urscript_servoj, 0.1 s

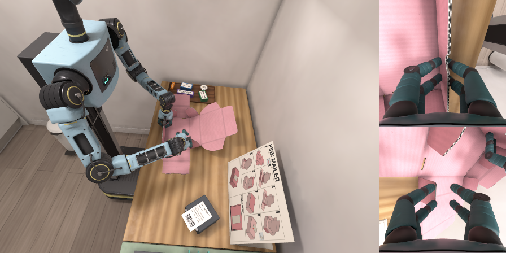R joints 17 32 -36 92 69 -57 -95, 477 -77 99, 20 66 -72, -49 70 51, 27, tips 19 -21 131, 19 22 131, -19 21 131, -19 -19 130. L joints 10 12 -44 98 20 -100 48, 334 64 37, -11 0 -99, -99 -4 11, 0, tips 19 5 130, 19 -8 130, -19 -7 130, -19 6 131. Torso joints 828. Base. Camera 481 -644 950, 1 61 -79, 100 6 6
servoj([0.3006, 0.5538, -0.6332, 1.6030, 1.2006, -0.9975, -1.6581]) # right
rq_move(194) # right
set_thumb([0.019, -0.021, 0.131]) # right
set_index([0.019, 0.022, 0.131]) # right
set_middle([-0.019, 0.021, 0.131]) # right
set_ring([-0.019, -0.019, 0.130]) # right
servoj([0.1667, 0.2178, -0.7721, 1.7118, 0.3500, -1.7485, 0.8352]) # left
rq_move(255) # left
set_thumb([0.019, 0.005, 0.130]) # left
set_index([0.019, -0.008, 0.130]) # left
set_middle([-0.019, -0.007, 0.130]) # left
set_ring([-0.019, 0.006, 0.131]) # left
set_torso([0.828])
set_base([0.000, 0.000, 0.0000])

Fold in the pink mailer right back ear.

servoj([0.3973, 0.5669, -0.7114, 1.7191, 0.9496, -1.2239, -1.2355]) # right
set_index([0.019, 0.022, 0.132]) # right
set_ring([-0.019, -0.020, 0.131]) # right
servoj([0.1696, 0.2165, -0.7734, 1.7073, 0.3513, -1.7497, 0.8317]) # left
set_thumb([0.019, -0.016, 0.118]) # left
set_index([0.019, 0.021, 0.112]) # left
set_middle([-0.019, 0.020, 0.113]) # left
set_ring([-0.019, -0.023, 0.110]) # left
set_base([0.000, 0.000, -0.0002])
